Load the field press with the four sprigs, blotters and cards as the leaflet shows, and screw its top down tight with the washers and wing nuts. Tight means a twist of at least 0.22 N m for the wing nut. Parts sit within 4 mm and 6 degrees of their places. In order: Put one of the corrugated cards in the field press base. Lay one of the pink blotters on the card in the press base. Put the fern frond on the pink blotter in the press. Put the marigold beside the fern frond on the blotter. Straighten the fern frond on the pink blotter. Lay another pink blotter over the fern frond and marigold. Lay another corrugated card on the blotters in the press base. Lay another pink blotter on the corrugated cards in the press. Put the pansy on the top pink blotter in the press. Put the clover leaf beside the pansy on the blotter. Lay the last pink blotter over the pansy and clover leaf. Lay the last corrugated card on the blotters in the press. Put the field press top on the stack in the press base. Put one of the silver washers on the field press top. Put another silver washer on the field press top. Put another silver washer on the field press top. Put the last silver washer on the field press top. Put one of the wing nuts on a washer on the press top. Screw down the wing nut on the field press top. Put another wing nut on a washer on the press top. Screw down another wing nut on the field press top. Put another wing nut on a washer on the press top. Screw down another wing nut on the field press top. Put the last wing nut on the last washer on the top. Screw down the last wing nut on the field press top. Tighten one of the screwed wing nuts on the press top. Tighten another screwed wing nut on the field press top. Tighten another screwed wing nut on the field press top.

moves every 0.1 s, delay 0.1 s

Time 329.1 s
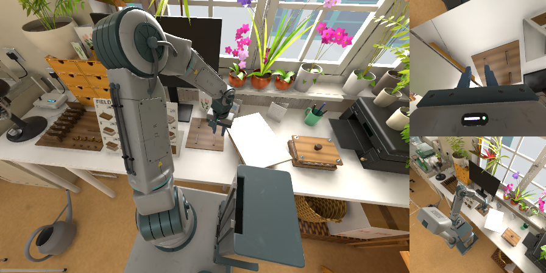C553 R512649368500600499407500538031e468532324 E420553

R430497493500507501500
R431498494500506501500
R430500495499506500500
R430501496500506500500
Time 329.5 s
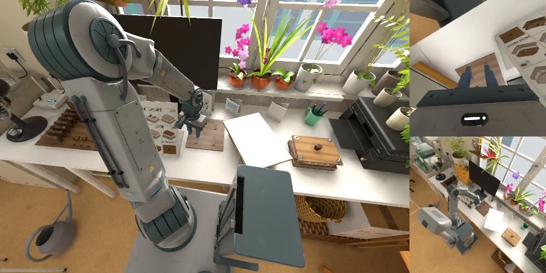C553 R483648365500600499411500546031e456527312 E420553

R429502497500507501500
R429503498500507501500
R428504499500506501500e467507489
R428505500500506500500
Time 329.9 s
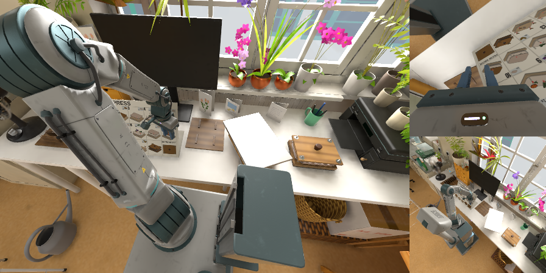C553 R453649364500600499416501554031e445527305 E420553

R428506500500507501500
R428506500500507501500
R430505499500506501500
R431503500500506501500
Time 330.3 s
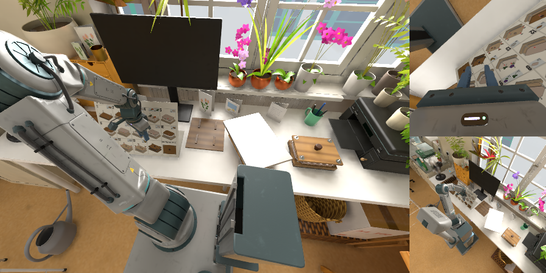C553 R423651363500600499422501562031e430532301 E420553

R434503502500506501500
R433503502500506500500
R432504501500506500500
R430505502500507501500
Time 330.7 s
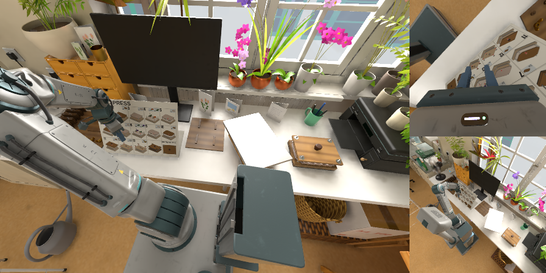C553 R395653364500600498427501569031e416540297 E420553

R431506504500507501500
R433512511500505501500
R437518519500504501500
R445526531500504500500
